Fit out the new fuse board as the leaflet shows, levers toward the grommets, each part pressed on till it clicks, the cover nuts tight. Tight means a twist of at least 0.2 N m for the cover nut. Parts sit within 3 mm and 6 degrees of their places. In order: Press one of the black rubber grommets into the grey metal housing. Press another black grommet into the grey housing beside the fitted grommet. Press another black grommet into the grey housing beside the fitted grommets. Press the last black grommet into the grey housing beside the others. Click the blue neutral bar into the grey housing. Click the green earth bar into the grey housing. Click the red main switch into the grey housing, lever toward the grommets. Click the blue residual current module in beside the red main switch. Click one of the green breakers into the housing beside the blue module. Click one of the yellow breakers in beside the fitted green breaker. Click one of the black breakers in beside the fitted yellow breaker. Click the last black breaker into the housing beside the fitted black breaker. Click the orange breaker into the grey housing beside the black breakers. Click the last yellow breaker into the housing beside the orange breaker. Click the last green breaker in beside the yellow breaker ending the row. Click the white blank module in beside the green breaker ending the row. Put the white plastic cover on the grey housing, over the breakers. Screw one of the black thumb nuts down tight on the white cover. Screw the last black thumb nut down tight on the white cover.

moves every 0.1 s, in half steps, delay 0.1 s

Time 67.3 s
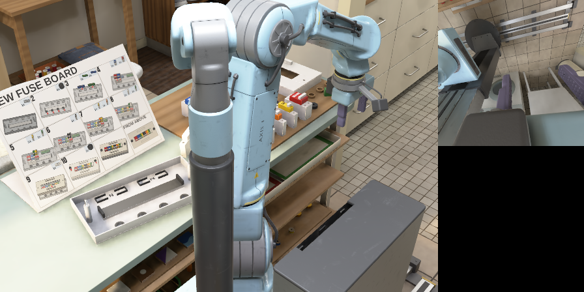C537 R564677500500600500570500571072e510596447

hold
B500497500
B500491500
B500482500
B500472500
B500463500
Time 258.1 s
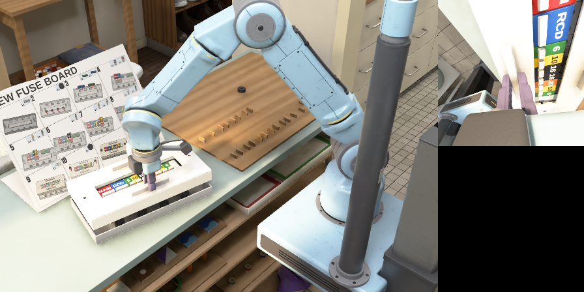C537 R456720500500600501446499584011e516615504

R500514502
R500514500
R500514500
R500514500
R500512502
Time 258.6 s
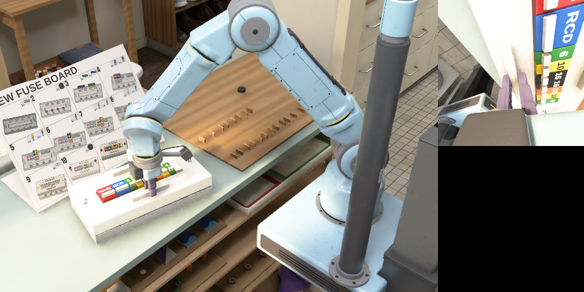C537 R456725501500600501447499584011e513617504

R500508500
hold
hold
R500508500500500500515
R500508500500500500511
hold
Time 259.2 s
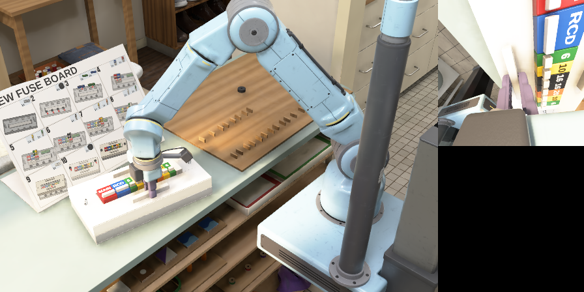C537 R456726501500600501446499584016e513617504

hold
R502502500
R502502498
R502488498
R502464498
R509448516e532474502
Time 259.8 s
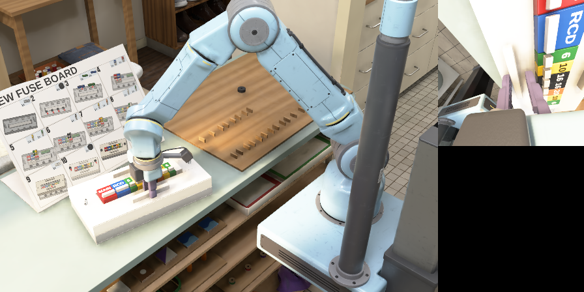C537 R456724500500600501446499584023e513617504

R522450547
R533468574498500500518
R542486594
R545496600
R547500604
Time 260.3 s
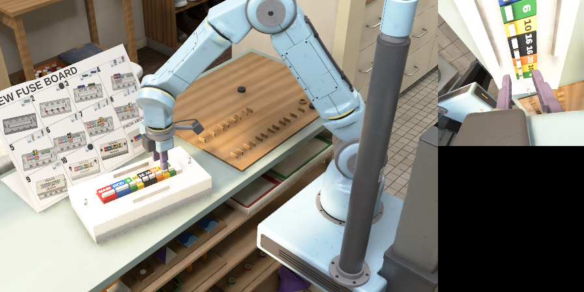C537 R464715517500600500447500585039e522610511

R545500602
R545500602
R545500600
R547500602
R547500604
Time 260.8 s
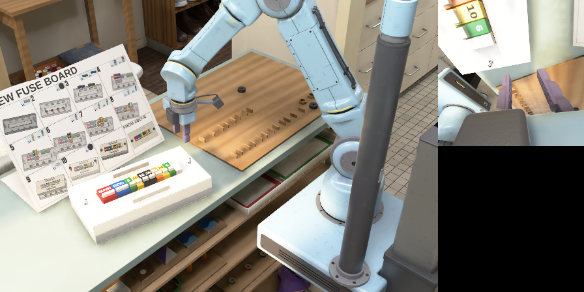C537 R476715545500600500446500584041e530608524

R545500600
R545500600e514506539
R545500602
R545500600
R547500604
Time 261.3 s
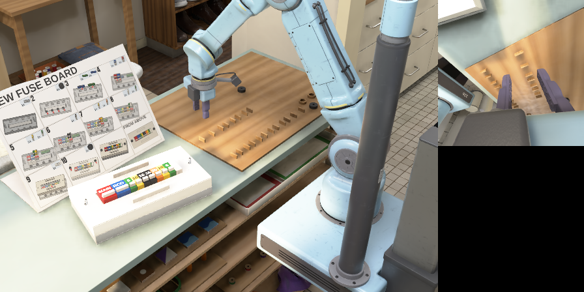C537 R489715573500600500446500584041e535609536

R549502604
R547502600
R547500602
R547500602
R547500602
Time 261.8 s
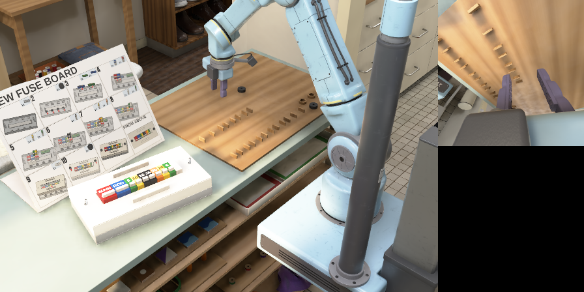C537 R501715601500600500446500584041e539613550

R545500600
R547502602
R547504600
R544516594
R536538580
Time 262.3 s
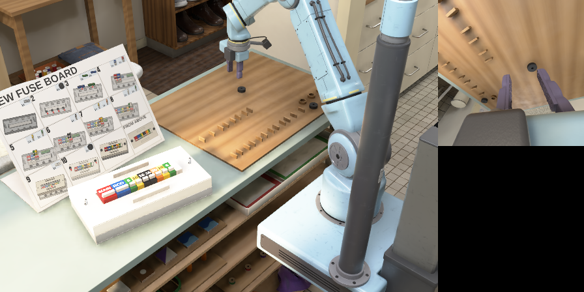C537 R514716629500600500447500585041e544621566

R525554555e498548548
R513560529e492538534
R504546510e493524520
R500522502
hold
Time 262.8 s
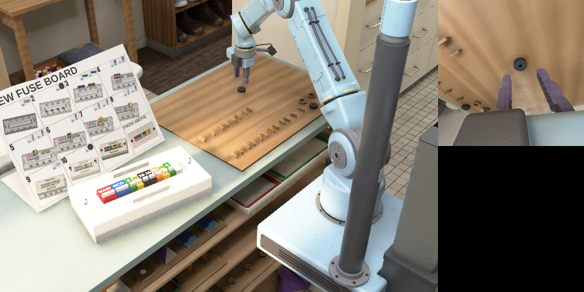C537 R518728639500600500447500585041e545632577

hold
hold
hold
R500522502
R500542504500502502500
R500546504
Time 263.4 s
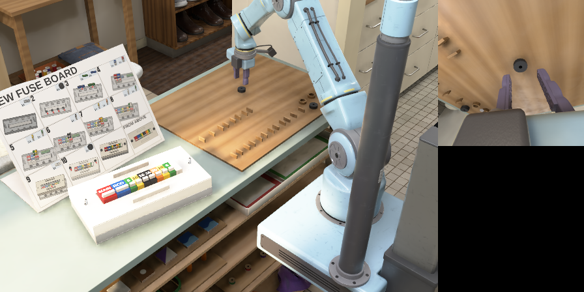C537 R518730639500600500446500584041e544633578

R500536504
R498520504500500500500
hold
hold
R500500498500500500460
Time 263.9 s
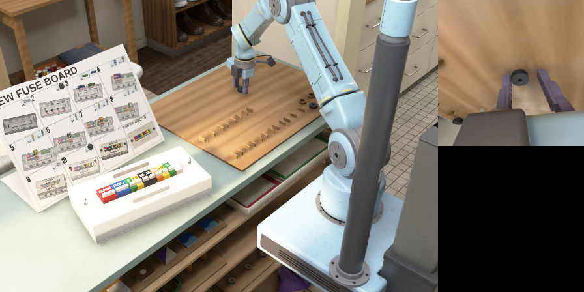C537 R518738640500600500447500585041e544638581

hold
R500500500
hold
hold
hold
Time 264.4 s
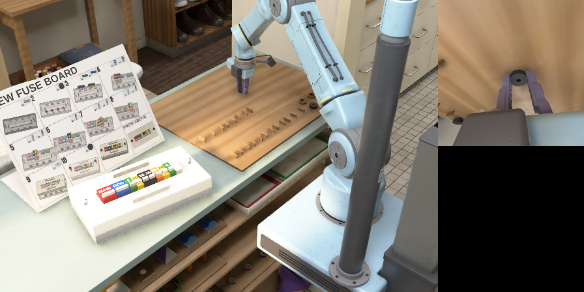C537 R518738640500600500447500585024e544638581

hold
hold
R500474500
R500446500
R498420496500498500500
R493412486500492500500
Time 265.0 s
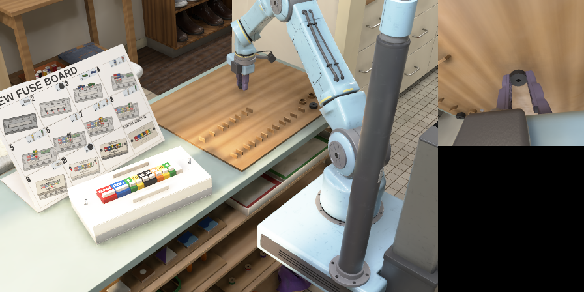C537 R518732640500600500447500585023e544635579

R482422457500480500500
R473444427500468500500
R466468408500460500500
R464484404500458500500
R463492400500456500500
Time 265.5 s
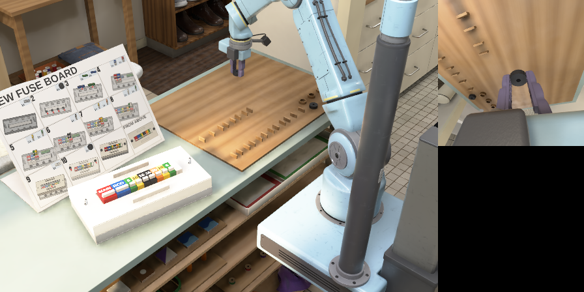C537 R513715626499600500430499571023e547621567

R463498400500456500500
R463498400500456500500e490470449
R465498402500458500500
R463500400500456500500
R465500402500456500500
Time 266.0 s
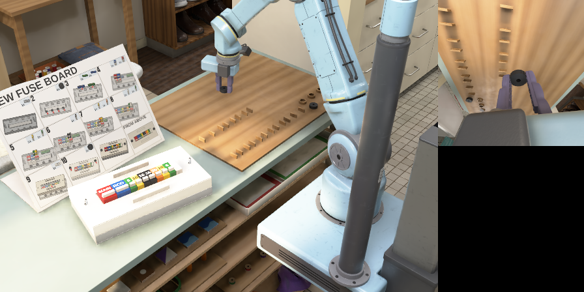C537 R504714601499600501409499540023e546612553

R463500400500456500500
R465498400500458500500
R465500400500456500500
R463500400498456500500
R463500400498456498500
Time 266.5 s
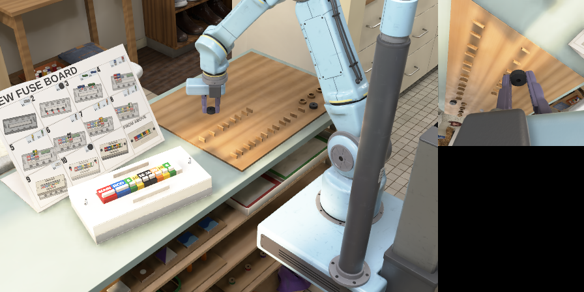C537 R494714572499600501400499496023e544607542

R463498400500458500500
R465498400500458500500
R465500402500458500500
R468500412500462500500
R475502431500470500500
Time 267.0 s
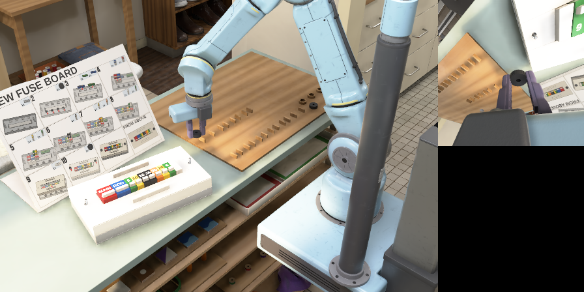C537 R484714544500600501410500456023e540606534

R486508459500482500500
R493514482498490500500
R498510496
hold
R500500500
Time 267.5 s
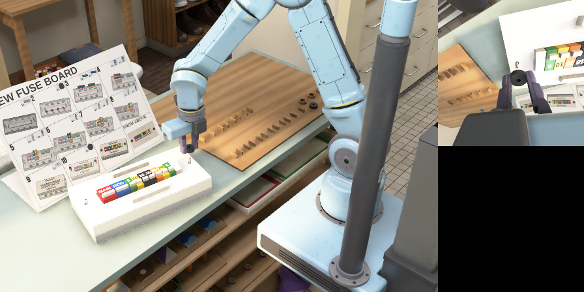C537 R480716534500600500419500442023e536607532

hold
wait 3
R500516500502500500500
R500532500
R500532500
R500522500500502500500
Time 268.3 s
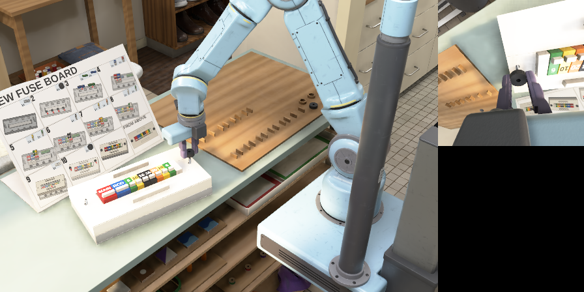C537 R480720534500600501418501442023e534608532

R500520500
R500522500
R500514500
hold
R500504500
hold
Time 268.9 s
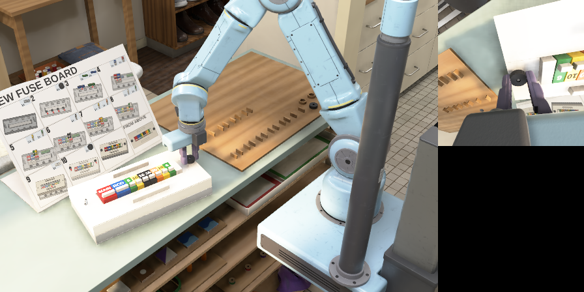C537 R480724534500600501418501443023e530610534

hold
R502502498500522500500
R502502496500548500500
R502502494500576500500
R502502490500596500500e490494457
R500502490502604500500e488494455
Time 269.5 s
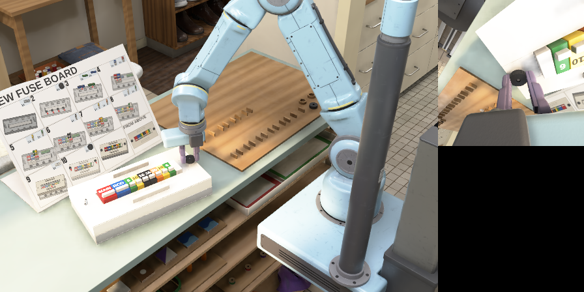C537 R481724533500600501402500482023e530610531

R498502490502608500500e488496459
R496502490500610502500
R494502492502610502500
R492502494502608500500
R490502496502608500500
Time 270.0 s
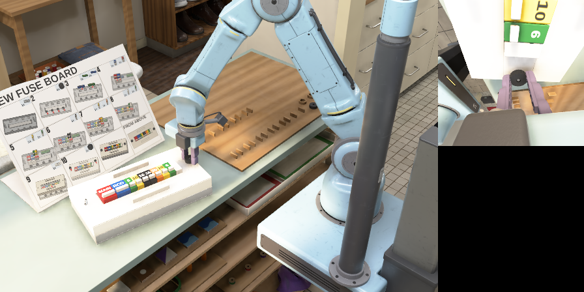C537 R480724530500600501432499573023e527609520

R490502498502610500500
R488502499502610502500
R488502501502608502500
R490502504502606500500
R490502506502606500500e482510459
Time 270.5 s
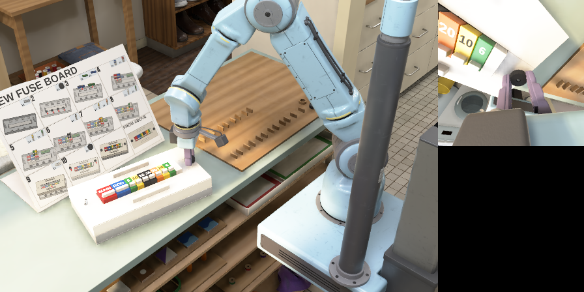C537 R477724530500600501526499597023e523610511

R492502508502608502500e480512459
R492502510502610502500e480514461
R493502512500610500500e482514463
R495502512500608502500e482516463
R497502512502608502500
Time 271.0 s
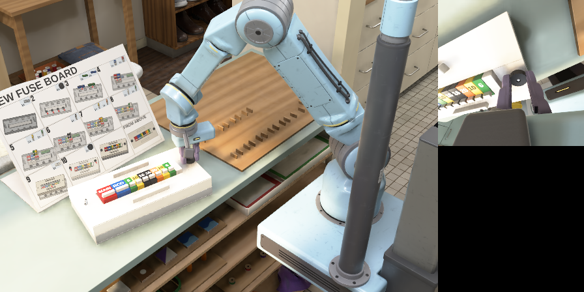C537 R475725532500600501596499529023e519613501

R501502512502608502500
R501502512502608502500
R505502512502608502500
R506502510502608504500
R508502508502608504500
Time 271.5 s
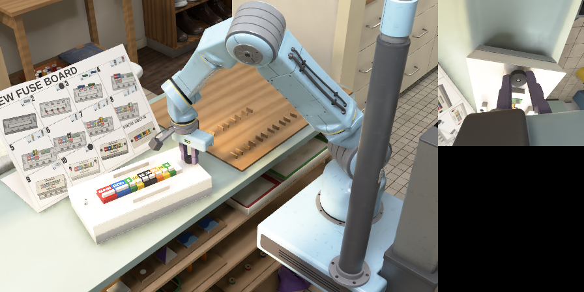C537 R476725534501600500576500435023e514617491

R508502506502604502500
R508502504502584502500
R506502502502564502500
R502502502502536502500
hold
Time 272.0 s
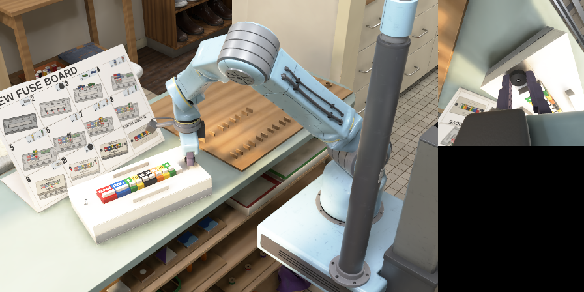C537 R478725535501600500509500400023e510623482

hold
R500502502502500500514
R500502502502500500510
hold
hold
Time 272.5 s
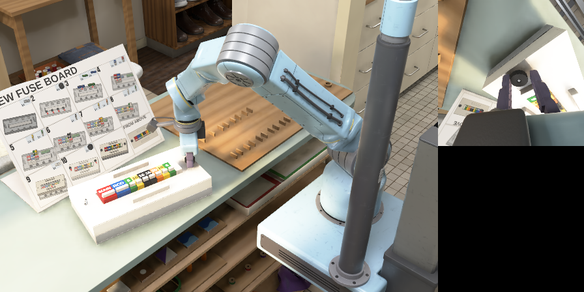C537 R478725536501600501507500400033e510624481

hold
R498500504
R498500508500496500500
R496500506500478500500
R494500500500456500500
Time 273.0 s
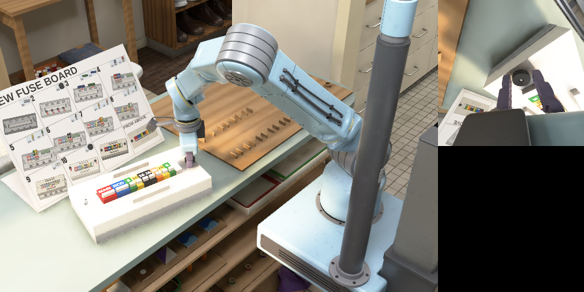C537 R477725537500600501510501401033e509624481

R492500496500428500500
R490500496500408498500
R488498491500396498500
R490500490500396500500e516480533
R493500488500398500500
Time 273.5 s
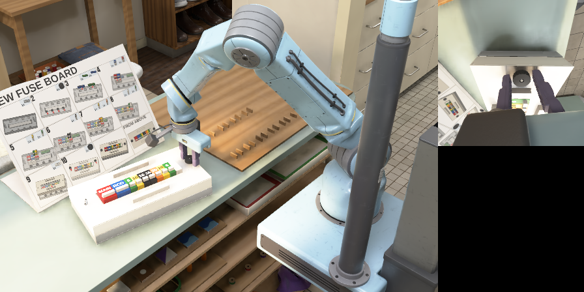C537 R475725535500600501577501437033e513618490

R495500486500398498500
R497500486500396498500
R501500486500396498500
R505500486500396498500
R507500486500396498500
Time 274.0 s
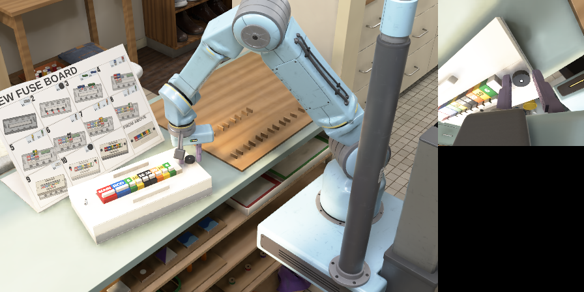C537 R474725531500600501596500529033e517614499

R509500488500398498500
R510500490500398498500
R512500493498398500500
R514500495498398500500
R514500499500398500500
